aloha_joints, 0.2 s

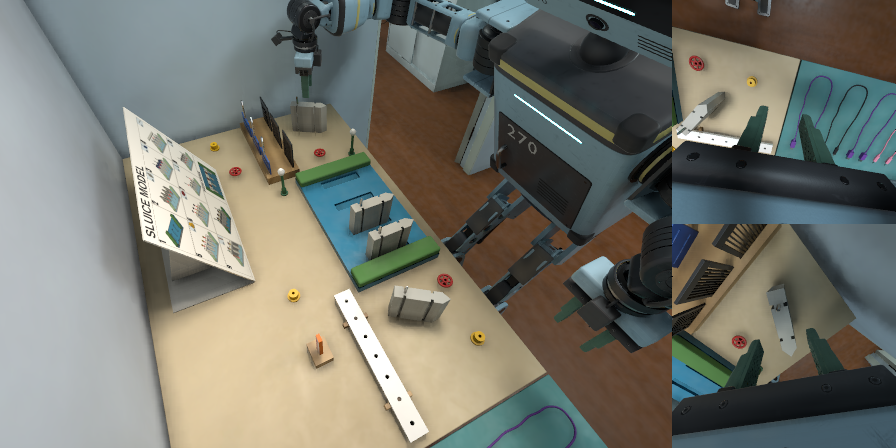R joints 107 85 -78 90 -91 93 -144, 429 -584 159, 1 -1 -100, -51 -86 0, 56. L joints 123 74 -80 130 103 -102 57, 364 327 233, 0 0 -100, 1 100 0, 41. Torso joints 418. Base. Camera 794 341 757, -28 -54 -79, -90 44 1
[2.154, 1.290, -1.402, 2.268, 1.800, -1.780, 1.000, 0.37, 1.865, 1.481, -1.357, 1.573, -1.591, 1.628, -2.516, 0.51, 0.418, 0.000, 0.000, 0.000]

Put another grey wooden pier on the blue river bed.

[2.154, 1.288, -1.402, 2.268, 1.800, -1.780, 1.001, 0.37, 1.841, 1.487, -1.367, 1.580, -1.585, 1.598, -2.514, 0.51, 0.418, 0.000, 0.000, 0.000]
